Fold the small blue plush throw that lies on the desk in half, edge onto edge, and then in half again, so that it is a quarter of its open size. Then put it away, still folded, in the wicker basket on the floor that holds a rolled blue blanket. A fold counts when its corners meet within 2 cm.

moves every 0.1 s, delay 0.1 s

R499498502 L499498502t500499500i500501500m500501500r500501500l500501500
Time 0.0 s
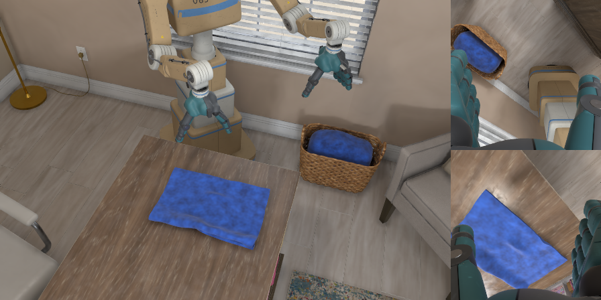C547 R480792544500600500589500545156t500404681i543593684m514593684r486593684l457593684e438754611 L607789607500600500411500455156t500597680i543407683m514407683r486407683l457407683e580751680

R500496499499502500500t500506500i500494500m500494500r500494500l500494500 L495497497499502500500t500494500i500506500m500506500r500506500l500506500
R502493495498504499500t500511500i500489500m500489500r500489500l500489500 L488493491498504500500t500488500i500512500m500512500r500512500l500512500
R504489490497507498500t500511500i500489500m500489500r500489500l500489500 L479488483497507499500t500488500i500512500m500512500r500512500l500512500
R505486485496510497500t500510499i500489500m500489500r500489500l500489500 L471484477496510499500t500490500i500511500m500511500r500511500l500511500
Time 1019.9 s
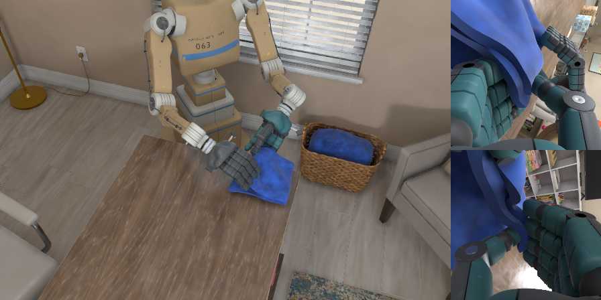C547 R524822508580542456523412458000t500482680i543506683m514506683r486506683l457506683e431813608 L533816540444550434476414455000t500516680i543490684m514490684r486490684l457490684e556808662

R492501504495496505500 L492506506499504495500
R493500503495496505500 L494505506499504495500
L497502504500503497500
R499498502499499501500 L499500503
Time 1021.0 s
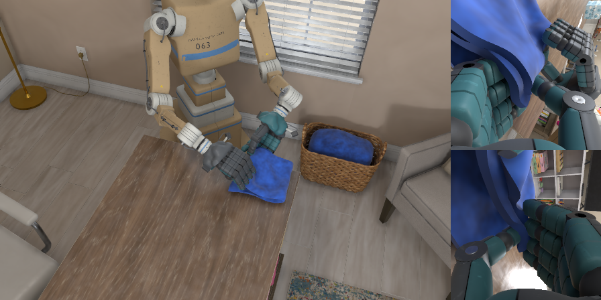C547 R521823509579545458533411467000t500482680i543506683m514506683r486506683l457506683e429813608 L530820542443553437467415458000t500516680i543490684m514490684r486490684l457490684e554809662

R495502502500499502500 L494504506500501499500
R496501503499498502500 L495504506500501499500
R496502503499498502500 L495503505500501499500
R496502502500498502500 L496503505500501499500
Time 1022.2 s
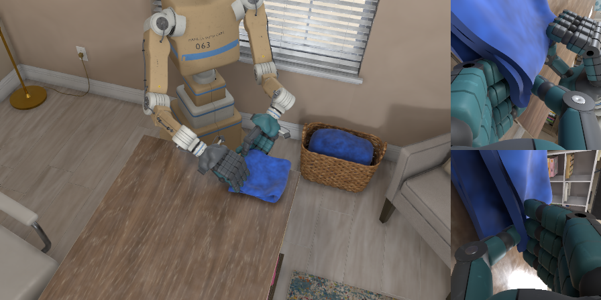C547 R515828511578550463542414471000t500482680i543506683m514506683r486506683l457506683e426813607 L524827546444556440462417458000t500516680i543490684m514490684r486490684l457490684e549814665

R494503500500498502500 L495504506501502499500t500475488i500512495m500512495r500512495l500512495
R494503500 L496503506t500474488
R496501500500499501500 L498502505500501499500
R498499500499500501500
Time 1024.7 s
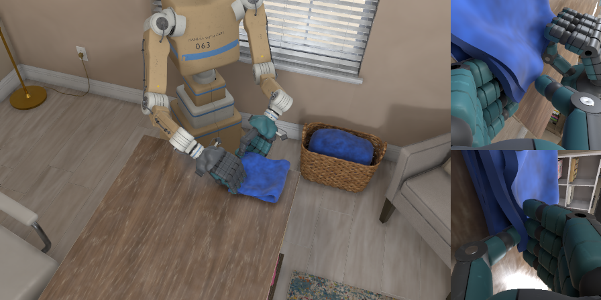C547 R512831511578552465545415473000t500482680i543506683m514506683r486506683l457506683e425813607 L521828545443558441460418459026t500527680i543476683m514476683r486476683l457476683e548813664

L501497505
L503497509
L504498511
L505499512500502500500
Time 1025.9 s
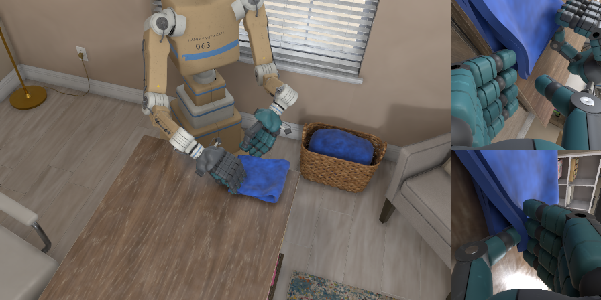C547 R513831511578552465545415473000t500482680i543506683m514506683r486506683l457506683e425812607 L527828557440558444458418461026t500527680i543476683m514476683r486476683l457476683e551820670

L505501512500502500500
L505501511500502500500
L505501512500503500500
L505501512
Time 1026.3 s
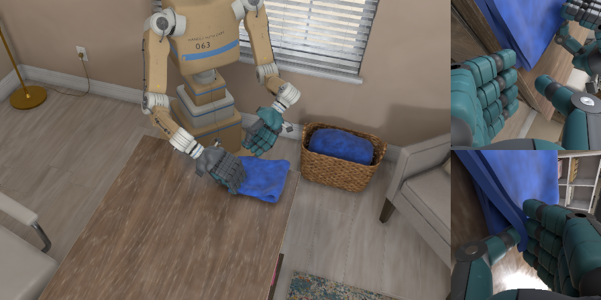C547 R512831511578552465545415473000t500482680i543506683m514506683r486506683l457506683e425812607 L529829562439558446456418462026t500527680i543476683m514476683r486476683l457476683e553822673

L505501512500502501500
L504501512500502501500
L504500511500502500500
L504499509500502500500
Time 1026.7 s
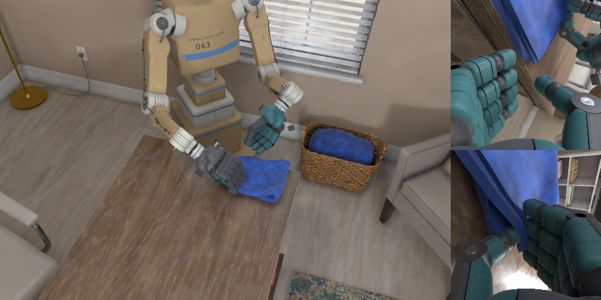C547 R513831511578552465545415473000t500482680i543506683m514506683r486506683l457506683e425812607 L531831566437558448456418463026t500527680i543476683m514476683r486476683l457476683e555824676

L502499506
hold
hold
L500498501
hold
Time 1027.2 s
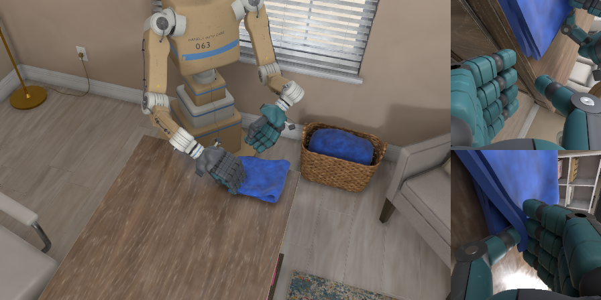C547 R512831511578552465545415473000t500482680i543506683m514506683r486506683l457506683e425812607 L531831567436557448455418464026t500527680i543476683m514476683r486476683l457476683e556824676

hold
hold
L501499501
hold
L500498501
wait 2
R500498503t500521490i500492496m500492496r500492496l500492496 L503497502
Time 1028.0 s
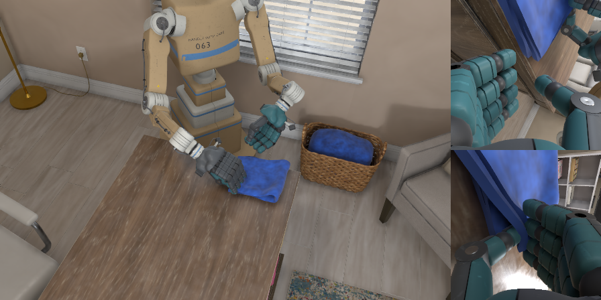C547 R512831511578552465545415473000t500482680i543506683m514506683r486506683l457506683e425812607 L531831567436557448455418464026t500527680i543476683m514476683r486476683l457476683e556824676

R500499504t500510495i500502498m500502498r500502498l500502498 L505497503
R501498503t500497500i500512500m500512500r500512500l500512500 L506497503
R502495502t500492501i500514500m500514500r500514500l500514500 L506496503
R502494501t500490501i500511500m500514500r500514500l500511500 L505496503
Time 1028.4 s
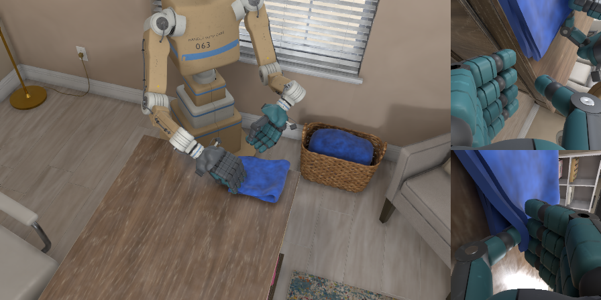C547 R513831511578552465545415473005t500483679i543513683m514513683r486513683l457513683e425813607 L533830567437557448455418464026t500527680i543476683m514476683r486476683l457476683e558824677

R501495501m500508500r500508500 L505496503
R501495501t500496500i500503500m500503500r500503500l500503500 L505497502
R502495500t500499500 L506496502
L506496503
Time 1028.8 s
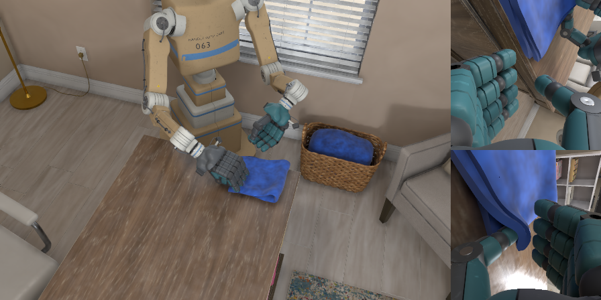C547 R513830511578552465545415473022t500475680i543522683m514522683r486522683l457522683e426812606 L536829568436557448455418464026t500527680i543476683m514476683r486476683l457476683e560823677

R501496502 L506496503
R501497507499499501500 L505496503
R502498511497498501500 L505496503
R503498513498498501500
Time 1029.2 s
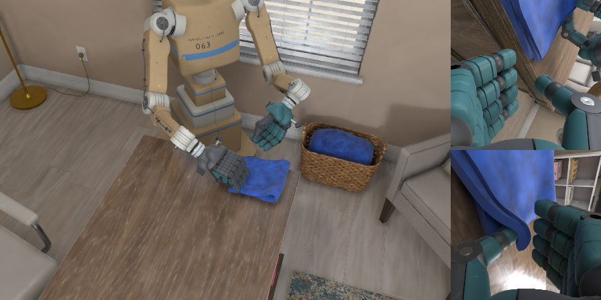C547 R514829512578553466546415474022t500475680i543522683m514522683r486522683l457522683e425813607 L538828568436557448455418464026t500527680i543476683m514476683r486476683l457476683e562822677

R503498513499498501500
R504498512500498500500
R503499512500498500500
R503499512500498500500
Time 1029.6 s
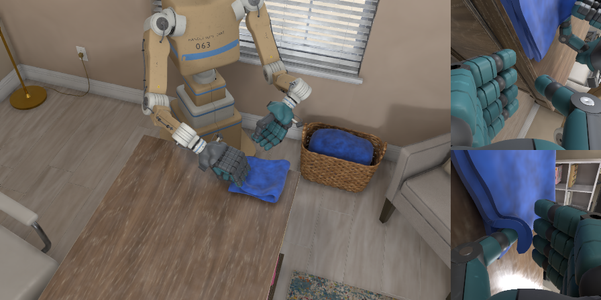C547 R515829517578553467547415477022t500475680i543522683m514522683r486522683l457522683e425816609 L539828569436557448455418464026t500527680i543476683m514476683r486476683l457476683e562822677

R503498512500497500500
R503498512
R503497513500498500500
R503498513500498500500
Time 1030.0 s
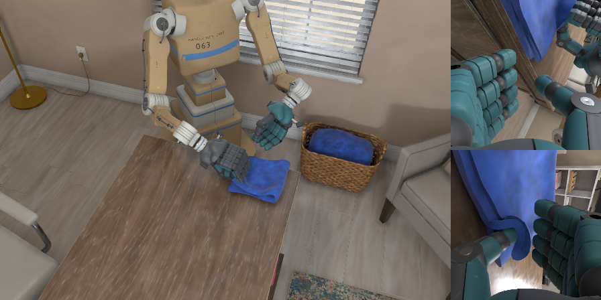C547 R517829522579553469548415478022t500475680i543522683m514522683r486522683l457522683e424818611 L539828569436557448455418464026t500527680i543476683m514476683r486476683l457476683e562822677

R503498512500497500500
R503499512
R503498512500498500500
R503498512500497500500
